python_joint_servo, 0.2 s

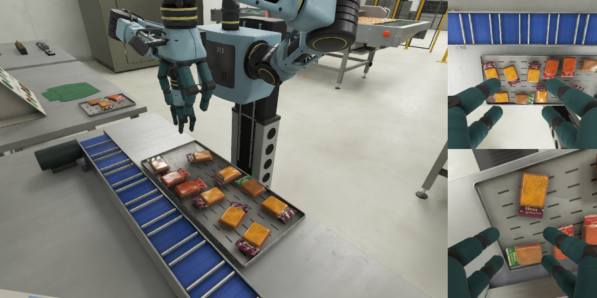R joints 108 9 -99 115 103 -78 28, 297 42 989, 0 -1 -100, 26 97 -1, 47, tips 19 -33 131, 19 30 131, -19 30 131, -19 -30 131. L joints 148 54 -126 91 121 -104 120, 448 324 1199, 0 0 -100, 0 -100 0, 48, tips 19 33 131, 19 -31 131, -19 -31 131, -19 31 131. Torso joints 704. Base. Camera 695 732 1388, -54 -65 -54, -77 64 1
right.servo_j([1.881, 0.159, -1.735, 2.011, 1.802, -1.357, 0.494])
right.gripper.move(0.047)
right.move_thumb(0.019, -0.033, 0.131)
right.move_index(0.019, 0.030, 0.131)
right.move_middle(-0.019, 0.030, 0.131)
right.move_ring(-0.019, -0.030, 0.131)
left.servo_j([2.576, 0.951, -2.193, 1.581, 2.104, -1.814, 2.090])
left.gripper.move(0.048)
left.move_thumb(0.019, 0.033, 0.131)
left.move_index(0.019, -0.031, 0.131)
left.move_middle(-0.019, -0.031, 0.131)
left.move_ring(-0.019, 0.031, 0.131)
torso.move(0.704)
base.move(0.000, 0.000, 0.000)

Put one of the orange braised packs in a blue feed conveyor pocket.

right.servo_j([1.825, 0.014, -1.811, 2.020, 1.701, -1.255, 0.737])
right.gripper.move(0.061)
right.move_thumb(0.019, -0.039, 0.131)
right.move_index(0.019, 0.039, 0.131)
right.move_middle(-0.019, 0.039, 0.131)
right.move_ring(-0.019, -0.039, 0.131)
left.servo_j([2.577, 0.951, -2.193, 1.582, 2.105, -1.814, 2.091])
left.gripper.move(0.062)
left.move_thumb(0.019, 0.040, 0.131)
left.move_index(0.019, -0.039, 0.131)
left.move_middle(-0.019, -0.039, 0.131)
left.move_ring(-0.019, 0.040, 0.131)
